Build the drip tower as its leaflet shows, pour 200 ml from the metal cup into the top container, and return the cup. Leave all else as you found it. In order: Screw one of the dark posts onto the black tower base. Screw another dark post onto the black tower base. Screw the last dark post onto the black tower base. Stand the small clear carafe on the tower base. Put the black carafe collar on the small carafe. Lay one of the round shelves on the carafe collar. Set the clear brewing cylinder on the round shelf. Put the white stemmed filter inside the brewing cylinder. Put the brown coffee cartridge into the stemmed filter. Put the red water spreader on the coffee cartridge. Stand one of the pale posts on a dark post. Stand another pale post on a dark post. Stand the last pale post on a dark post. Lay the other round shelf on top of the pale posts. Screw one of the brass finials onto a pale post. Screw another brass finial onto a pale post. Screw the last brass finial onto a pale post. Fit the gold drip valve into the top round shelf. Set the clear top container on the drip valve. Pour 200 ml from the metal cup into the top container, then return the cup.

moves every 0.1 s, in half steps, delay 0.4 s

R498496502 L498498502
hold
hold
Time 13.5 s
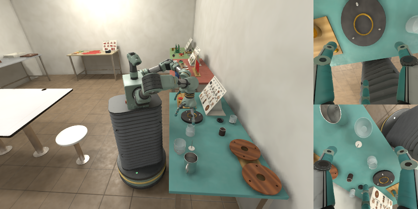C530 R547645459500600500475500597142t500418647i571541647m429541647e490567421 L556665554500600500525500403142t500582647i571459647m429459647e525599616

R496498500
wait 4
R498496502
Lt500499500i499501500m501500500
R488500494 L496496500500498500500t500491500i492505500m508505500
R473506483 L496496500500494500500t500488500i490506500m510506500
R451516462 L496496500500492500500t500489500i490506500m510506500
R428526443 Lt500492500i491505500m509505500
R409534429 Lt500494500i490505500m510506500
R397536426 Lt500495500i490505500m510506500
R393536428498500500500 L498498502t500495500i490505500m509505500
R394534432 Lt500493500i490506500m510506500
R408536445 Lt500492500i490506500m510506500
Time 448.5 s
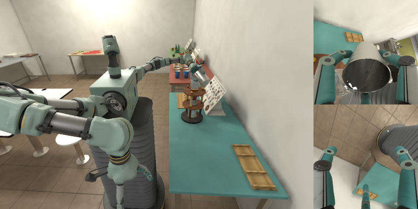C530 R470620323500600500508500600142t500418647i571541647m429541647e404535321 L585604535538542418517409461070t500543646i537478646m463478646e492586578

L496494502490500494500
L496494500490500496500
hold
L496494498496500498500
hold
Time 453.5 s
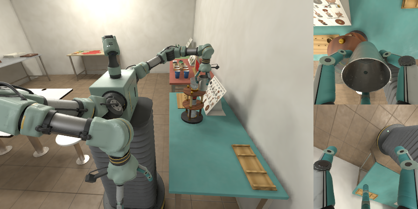C530 R470620323500600500508500600142t500418647i571541647m429541647e404535321 L588612528501600500541500409070t500544646i537478646m463478646e520560549

L478522449
L472530435
L467538421
L465542413
L463544409
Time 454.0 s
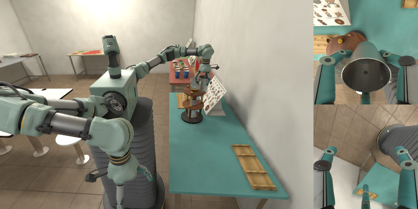C530 R470620323500600500508500600142t500418647i571541647m429541647e404535321 L588612527500600500541500409070t500544646i537478646m463478646e521560549

L463544407e519518479
L463546407
L463546409
L463550411
L465550411
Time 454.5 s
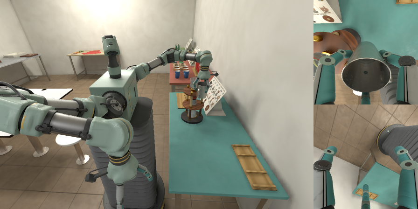C530 R470620323500600500508500600142t500418647i571541647m429541647e404535321 L582620512501600501541500409070t500544646i537478646m463478646e522564549

L465554413500502500500
L465554413
L465556415
L465558417
L465558419
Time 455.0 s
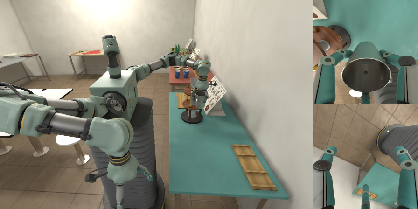C530 R470620323500600500508500600142t500418647i571541647m429541647e404535321 L575632491501600501541500409070t500544646i537478646m463478646e527569543

L465560419
L465560419498502500500
L465560417
L467558417
L467558417
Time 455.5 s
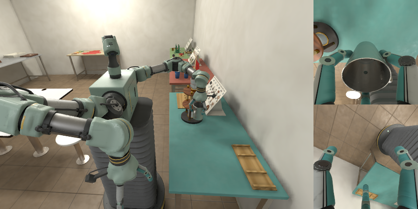C530 R470620323500600500508500600142t500418647i571541647m429541647e404535321 L568645473500600501541501409070t500544646i537478646m463478646e533577533

L467558417
L467558417
L467556417
L467556417
L467556415
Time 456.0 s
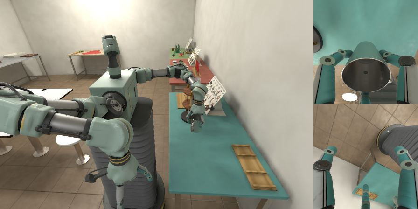C530 R470620323500600500508500600142t500418647i571541647m429541647e404535321 L561658455500600501540501408070t500544646i537478646m463478646e538586520

L467556415
L467556417500502500500
L467558417
L467558417
L467558417
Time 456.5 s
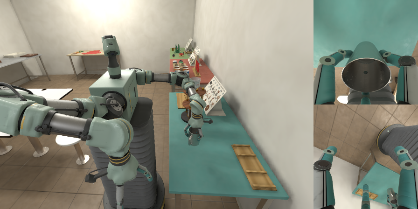C530 R470620323500600500508500600142t500418647i571541647m429541647e404535321 L555671437500600501540501408070t500544646i537478646m463478646e540596504

L469556423
L474554431e471552427
L480546449498500498500
L485536465
L491520482
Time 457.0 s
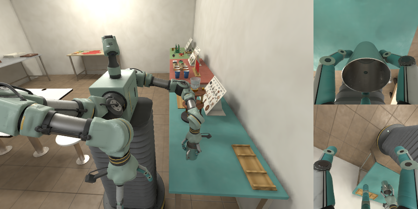C530 R470620323500600500508500600142t500418647i571541647m429541647e404535321 L549682421500600501539501408070t500544646i537478646m463478646e538606486

hold
hold
hold
hold
hold
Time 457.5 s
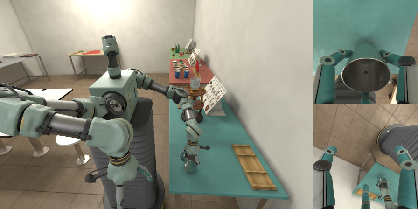C530 R470620323500600500508500600142t500418647i571541647m429541647e404535321 L545694408500600501539500408070t500544646i537478646m463478646e534614474

L498494504
hold
hold
hold
hold
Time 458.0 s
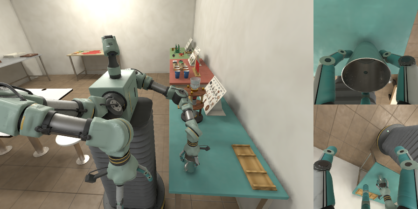C530 R470620323500600500508500600142t500418647i571541647m429541647e404535321 L545694408500600500539500408070t500544646i537478646m463478646e534614474

L498498502
L498502502
L498508502
L498510502
L498508502
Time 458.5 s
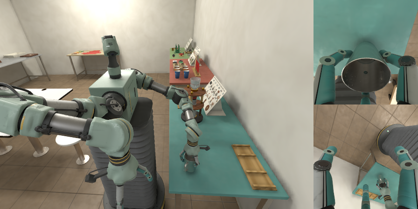C530 R470620323500600500508500600142t500418647i571541647m429541647e404535321 L545694408500600500539500408070t500544646i537478646m463478646e534614475

L498506502
L498506502
L498506502
L498504502
L498504502
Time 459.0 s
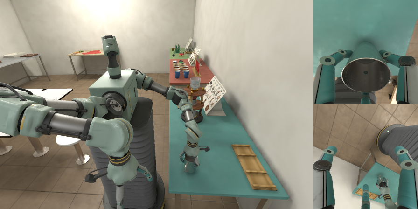C530 R470620323500600500508500600142t500418647i571541647m429541647e404535321 L545696408500600500539500408070t500544646i537478646m463478646e533616474

L498496502
hold
hold
hold
hold
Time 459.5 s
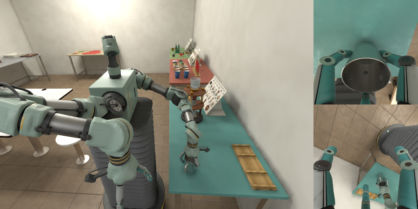C530 R470620323500600500508500600142t500418647i571541647m429541647e404535321 L545697408501600500539500408070t500544646i537478646m463478646e533616474

hold
L498498502t500481495i475515492m525515492
Lt500494499i492504499m508504499
Lt500501500i501500500m499500500
Lt500502500i502499500m498499500
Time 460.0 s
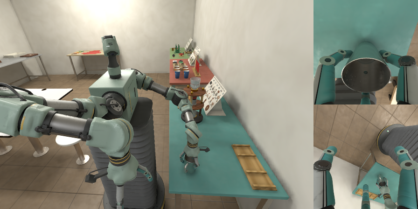C530 R470620323500600500508500600142t500418647i571541647m429541647e404535321 L545697408500600500539500408070t500544646i537478646m463478646e533616474

Lt500503500i502499500m497499500
Lt500504500i504498500m496498500
Lt500513500i512493500m488494500
Lm489494500
hold
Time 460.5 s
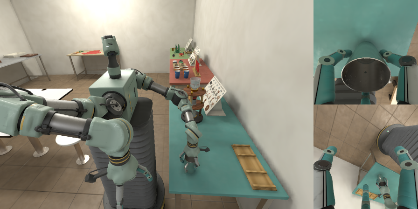C530 R470620323500600500508500600142t500418647i571541647m429541647e404535321 L545697408500600500539500408075t500546646i539477647m461477646e533616474

Lt500503500i503498500
Li501500500
hold
hold
hold
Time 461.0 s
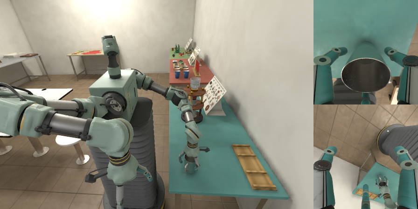C530 R470620323500600500508500600142t500418647i571541647m429541647e404535321 L545697408500600500539500408098t500558646i549471647m451472647e533616474

L498480502
L498462502
L498444502
L498436502
L498434502
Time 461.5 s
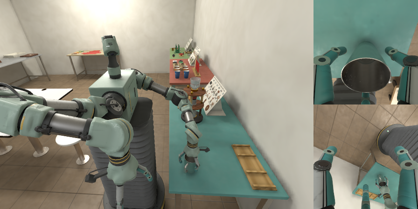C530 R470620323500600500508500600142t500418647i571541647m429541647e404535321 L545697408500600500539500408102t500559646i551471647m449471646e533616474

L500430502
L508418494
L517402485
L529386479
L529380483
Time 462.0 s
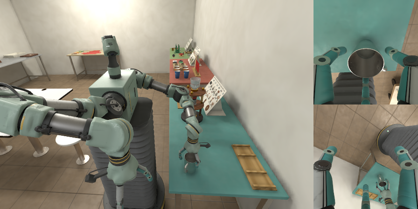C530 R470620323500600500508500600142t500418647i571541647m429541647e404535321 L545687408501600500539500408102t500559646i551471647m449470646e535610475

L512390496
L486414512
L471456523
L465492523
L477508517
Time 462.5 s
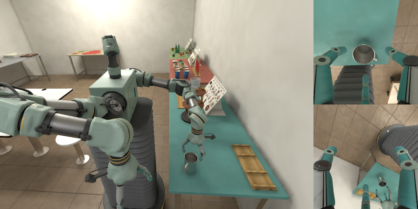C530 R470620323500600500508500600142t500418647i571541647m429541647e404535321 L549668405501600500539500408102t500559646i551471647m449470646e538596474

L486508508
hold
hold
hold
hold
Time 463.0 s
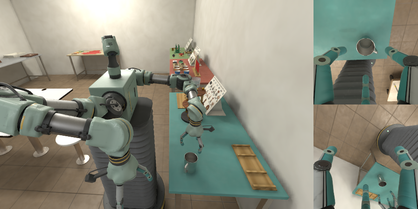C530 R470620323500600500508500600142t500418647i571541647m429541647e404535321 L545658408501600500539500408102t500559646i551471647m449470646e539590477

hold
hold
hold
hold
hold
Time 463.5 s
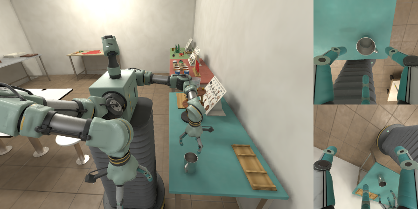C530 R470620323500600500508500600142t500418647i571541647m429541647e404535321 L545659408500600500539500408102t500559646i551471647m449470646e539590477

hold
hold
hold
hold
hold
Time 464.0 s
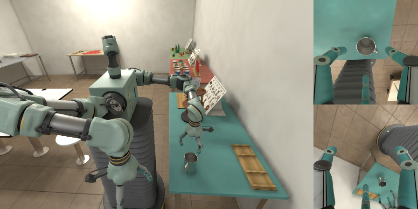C530 R470620323500600500508500600142t500418647i571541647m429541647e404535321 L545659408500600500539500408102t500559646i551471647m449470646e539590477

hold
hold
hold
hold
hold
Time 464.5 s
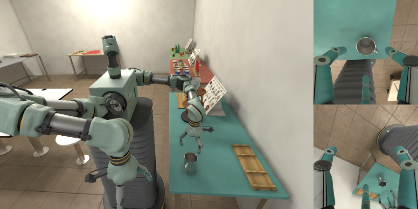C530 R470620323500600500508500600142t500418647i571541647m429541647e404535321 L545659408500600500539500408102t500559646i551471647m449470646e539590477

done
